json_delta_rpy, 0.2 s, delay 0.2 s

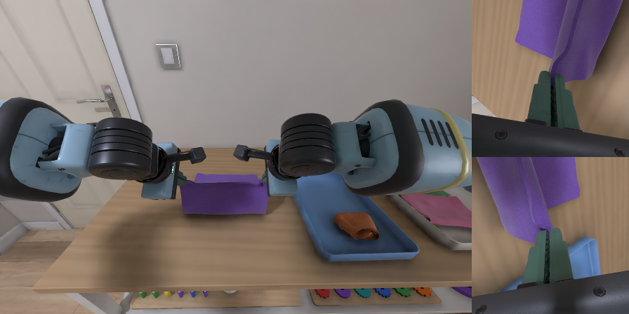R 571 -83 913, 61 8 -79, 79 1 61, 2. L 567 145 909, 61 -6 -79, -79 -1 -61, 3. Base. Head 0 32. Camera 246 0 1183, 85 0 -53, 0 -100 0

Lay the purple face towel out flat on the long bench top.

{"right": {"position": {"x": -17.5, "y": -1.0, "z": -20.8}, "rotation": {"roll": 0.0, "pitch": 0.5, "yaw": -0.2}, "grip": 0.00}, "left": {"position": {"x": -16.1, "y": 0.4, "z": -20.7}, "rotation": {"roll": 0.4, "pitch": 0.6, "yaw": 0.0}, "grip": 0.00}}
